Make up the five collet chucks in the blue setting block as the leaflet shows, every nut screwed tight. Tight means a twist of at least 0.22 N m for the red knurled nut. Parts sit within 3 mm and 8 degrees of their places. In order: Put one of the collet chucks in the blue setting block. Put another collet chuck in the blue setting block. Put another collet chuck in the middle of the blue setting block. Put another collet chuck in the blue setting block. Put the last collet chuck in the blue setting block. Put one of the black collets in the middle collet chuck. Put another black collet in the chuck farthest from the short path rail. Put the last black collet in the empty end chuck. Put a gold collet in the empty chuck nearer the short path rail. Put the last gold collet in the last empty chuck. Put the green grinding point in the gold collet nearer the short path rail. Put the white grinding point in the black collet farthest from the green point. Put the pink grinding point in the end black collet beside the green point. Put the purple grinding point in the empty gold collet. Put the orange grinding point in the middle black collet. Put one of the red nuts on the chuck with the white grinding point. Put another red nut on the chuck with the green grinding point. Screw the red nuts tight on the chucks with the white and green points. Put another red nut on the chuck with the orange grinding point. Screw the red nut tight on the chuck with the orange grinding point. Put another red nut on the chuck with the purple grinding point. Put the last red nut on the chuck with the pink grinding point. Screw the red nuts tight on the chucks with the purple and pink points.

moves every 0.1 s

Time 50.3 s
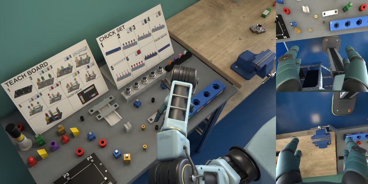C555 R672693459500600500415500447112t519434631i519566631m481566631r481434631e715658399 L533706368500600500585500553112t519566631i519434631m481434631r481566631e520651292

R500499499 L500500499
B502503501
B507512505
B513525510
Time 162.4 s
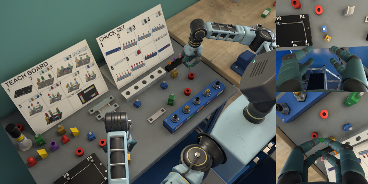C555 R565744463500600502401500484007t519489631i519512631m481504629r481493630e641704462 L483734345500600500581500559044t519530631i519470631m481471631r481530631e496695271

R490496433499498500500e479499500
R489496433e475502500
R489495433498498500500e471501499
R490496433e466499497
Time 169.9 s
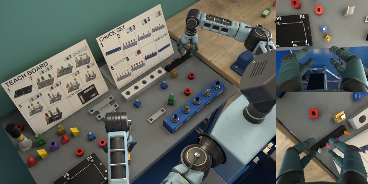C555 R566753496500600498400500495033t519475631i519524631m481524631r481476631e635703463 L483734345500600500581500559044t519530631i519470631m481471631r481530631e496695271

R505515547
R504516531
R503512516
hold
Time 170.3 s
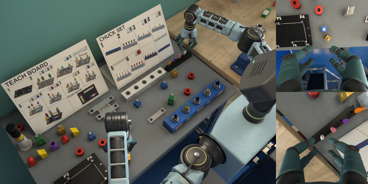C555 R568759509500600499400500497033t519475631i519524631m481524631r481476631e628704462 L483734345500600500581500559044t519530631i519470631m481471631r481530631e496695271

hold
hold
hold
hold
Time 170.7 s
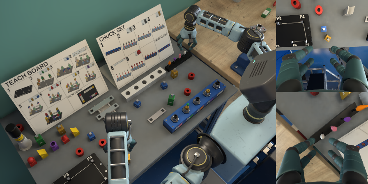C555 R568759510500600500400500497033t519475631i519524631m481524631r481476631e628704462 L483734345500600500581500559044t519530631i519470631m481471631r481530631e496695271

hold
R500500499
hold
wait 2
R501506499t500504500i500495500m500496500r500505500
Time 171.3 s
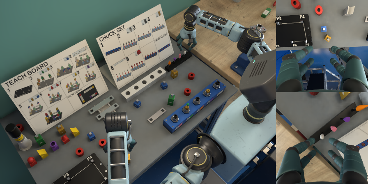C555 R567759510500600500400500497032t519476631i519524631m481524631r481476631e628704462 L483734345500600500581500559044t519530631i519470631m481471631r481530631e496695271

R500512498500501500500
R500517498t500504500m500496500r500505500
R500516499t500504500i500495500m500496500r500505500
R501511500t500504500i500495500m500496500r500505500
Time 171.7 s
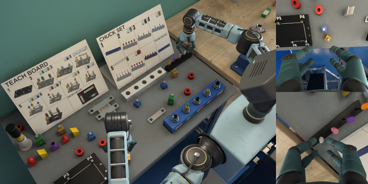C555 R567765509501600500400500497021t519481631i519518631m481519631r481482631e627706462 L483734345500600500581500559044t519530631i519470631m481471631r481530631e496695271

Rt500504500m500496500r500505500
Rt500504500i500495500m500496500r500505500
Rt500504500i500495500m500496500r500505500
Rt500504500i500495500m500496500r500505500
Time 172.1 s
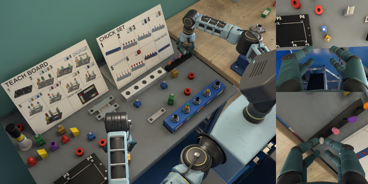C555 R567766509500600500400500497011t519486631i519513631m481514631r481488631e627707462 L483734345500600500581500559044t519530631i519470631m481471631r481530631e496695271

Rt500504500i500495500m500496500r500505500
Rt499500500i500500499m500496500r500505500
R501500499i500501500m500496500r500505500
Rm500496501r500505500
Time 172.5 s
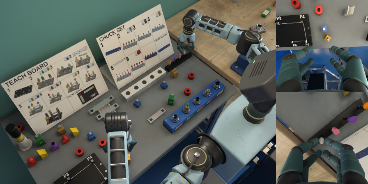C555 R567766509500600500400500497011t518486631i519513631m481510631r481493631e627707462 L483734345500600500581500559044t519530631i519470631m481471631r481530631e496695271

Rt500504499i500494498m500497499r500503498
Rt500508498i500488496m500493497r500507496
Rt500511496i500484493m500489493r500511493
Ri500485494
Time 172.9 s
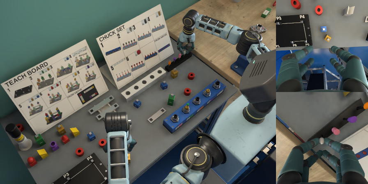C555 R567766509500600500400500497007t518488631i519511631m481507630r481496629e627707462 L483734345500600500581500559044t519530631i519470631m481471631r481530631e496695271

Ri500485494m500490495
hold
hold
R501488499
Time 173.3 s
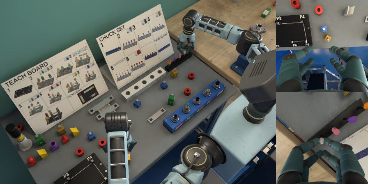C555 R567766509500600500400500497007t518488631i519511631m481508629r481496629e627707462 L483734345500600500581500559044t519530631i519470631m481471631r481530631e496695271

R502476498
R505460493
R510452485e518482503
R520455472e534484503
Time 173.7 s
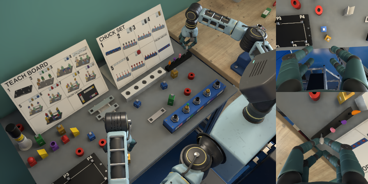C555 R569752506500600501400500497007t518488631i519511631m481508629r481496629e631703462 L483734345500600500581500559044t519530631i519470631m481471631r481530631e496695271

R529465459e549488500
R535478448499500500500
R538486444
R538491442
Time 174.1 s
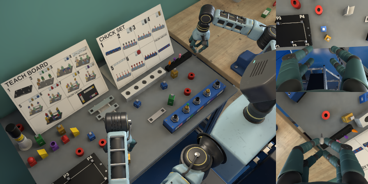C555 R580744489499600502400499497007t518488631i519511631m481508629r481496629e649700461 L483734345500600500581500559044t519530631i519470631m481471631r481530631e496695271

R538493442
R538494442
R539494442
R538495443
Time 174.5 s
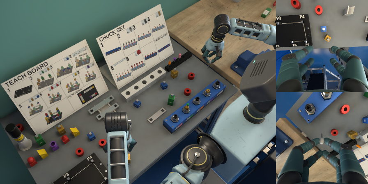C555 R593742468499600502400499497007t518488631i519511631m481508629r481496629e666699456 L483734345501600500581500559044t519530631i519470631m481471631r481530631e496695271

R535498447
R527504458
R518509471
R510508485
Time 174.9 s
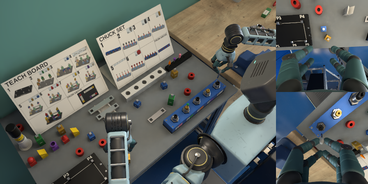C555 R602743454499600501400499497007t518488631i519511631m481508629r481496629e677698449 L483734345500600500581500559044t519530631i519470631m481471631r481530631e496695271

hold
hold
hold
hold
R501500498
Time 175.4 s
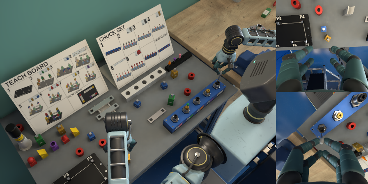C555 R602744454500600500400500497007t518488631i519511631m481508629r481496629e678698449 L483734345500600500581500559044t519530631i519470631m481471631r481530631e496695271

R501501496
R501502494
R501502493
R500502492
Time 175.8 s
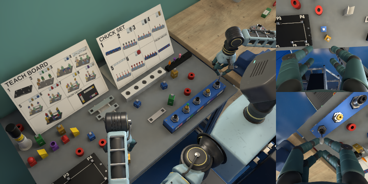C555 R602744452500600500400500497007t518488631i519511631m481508629r481496629e678698448 L483734345500600500581500559044t519530631i519470631m481471631r481530631e496695271

R500501493
R500502495
R501502497
R501503498
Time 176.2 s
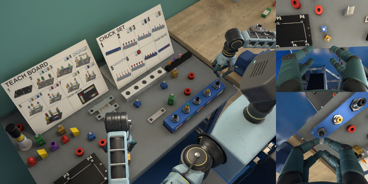C555 R602745450500600500400500497007t518488631i519511631m481508629r481496629e678699449 L483734345500600500581500559044t519530631i519470631m481471631r481530631e496695271

R501503499
R501504499
R501504500
R501505500
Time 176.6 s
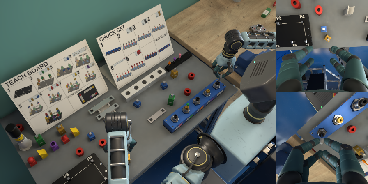C555 R602746450500600500400500497007t518488631i519511631m481508629r481496629e678699448 L483734345500600500581500559044t519530631i519470631m481471631r481530631e496695271

R501506500
R501507499
R501506499
R501506499
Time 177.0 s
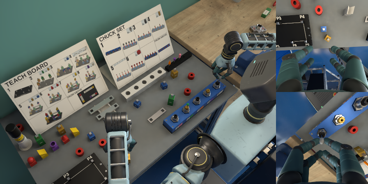C555 R602749450500600500400500497007t518488631i519511631m481508629r481496629e678699448 L483734345500600500581500559044t519530631i519470631m481471631r481530631e496695271

R501506500
R501506500
R501506500
R501505499
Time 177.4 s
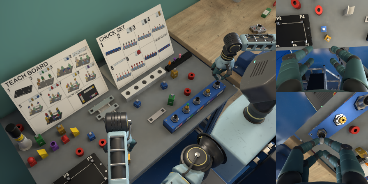C555 R602751450500600500400500497007t518488631i519511631m481508629r481496629e679700448 L483734345500600500581500559044t519530631i519470631m481471631r481530631e496695271

R501504499
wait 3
Rt500505499i500491497m500494498r500505498
Rt500501500i500499500m500499500r500501500
Rt500498500i500502500m500502500r500498500
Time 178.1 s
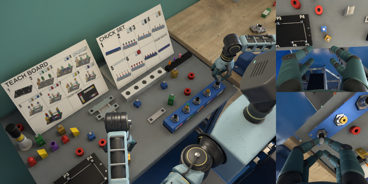C555 R602752450500600500400500497009t518487631i519512632m481508630r481495630e679700448 L483734345500600500581500559044t519530631i519470631m481471631r481530631e496695271

Rt500496500i500504500m500504500r500496500
Rt500491499i500509499m500509500r500487500
Rt500488500i500512499m500513501r500484501
Rt500492500i500509500r500485501
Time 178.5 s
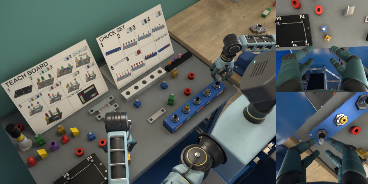C555 R602752450500600500400500497028t518477631i519521631m481518631r481483630e679700448 L483734345500600500581500559044t519530631i519470631m481471631r481530631e496695271

Ri500505500m500508501
hold
hold
R501496500
R501487500
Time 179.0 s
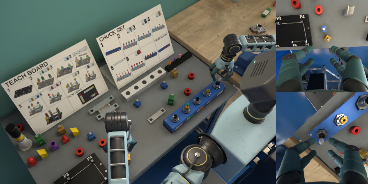C555 R602752450500600500400500497032t518476631i519524631m481523631r481477631e679700448 L483734345500600500581500559044t519530631i519470631m481471631r481530631e496695271

R498476503500501500500
R492467510500503500500
R483468521500506500500e479495515 Le501500500
R473479533500509500500
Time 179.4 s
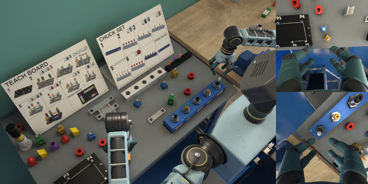C555 R600742454500600500400500501032t518476631i519524631m481523631r481477631e675699451 L483734345500600500581500559044t519530631i519470631m481471631r481530631e496695271

R466492543500512500500
R463501547501514500500
R463505548501516500500
R463507547502517501500
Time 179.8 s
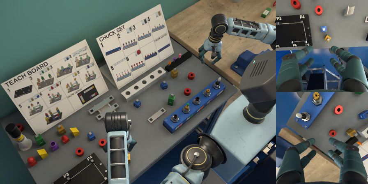C555 R587741470501600499401501517032t518476631i519524631m481523631r481477631e661699458 L483734345500600500581500559044t519530631i519470631m481471631r481530631e496695271

R463507547502517501500
R462508548502517501500e455500510
R462509548501517500500
R463513547502516500500
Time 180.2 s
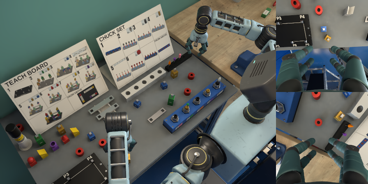C555 R574743488500600498407501537032t518476631i519524631m481523631r481477631e645700462 L483734345500600500581500559044t519530631i519470631m481471631r481530631e496695271

R467521542502515501500
R474531534502513501500
R483536524502510501500
R491533513502507501500
